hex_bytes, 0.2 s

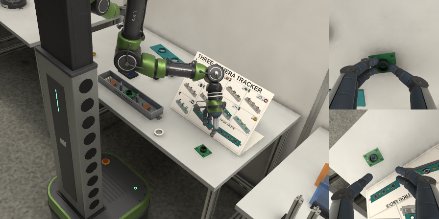R 270 1022 1145, 0 100 1, -22 -1 98, 51, tips 0 -34 146, 12 33 147, -12 34 147. L -126 1087 1947, 0 100 0, -52 0 86, 21, tips 0 18 145, 12 -20 147, -12 -20 146. Base. Camera 1123, 5 63 77, 100 -8 0

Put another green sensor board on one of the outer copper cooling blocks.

80080080080080080098A80080080080080080080080080092668A705800800800F27800800800800800800800800800800800800
